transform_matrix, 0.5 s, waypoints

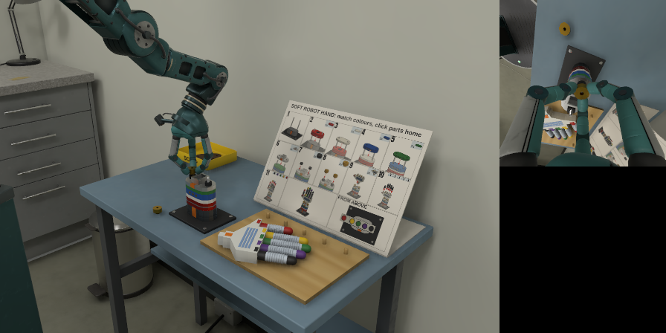R 479 -106 132, 0 -1 -100, 84 -54 1, 17, tips 0 -19 151, 14 8 151, -14 8 151. Base. Camera -506 -655 590, 86 34 -38, 37 -93 -1
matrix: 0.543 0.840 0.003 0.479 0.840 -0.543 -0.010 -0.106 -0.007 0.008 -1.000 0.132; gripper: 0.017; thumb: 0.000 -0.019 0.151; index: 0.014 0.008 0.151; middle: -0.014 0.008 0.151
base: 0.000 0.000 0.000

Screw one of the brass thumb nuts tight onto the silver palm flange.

matrix: 0.989 -0.146 0.001 0.477 -0.146 -0.989 -0.005 -0.107 0.002 0.005 -1.000 0.130; gripper: 0.002; thumb: 0.000 0.001 0.140; index: -0.006 -0.006 0.137; middle: 0.007 -0.006 0.137
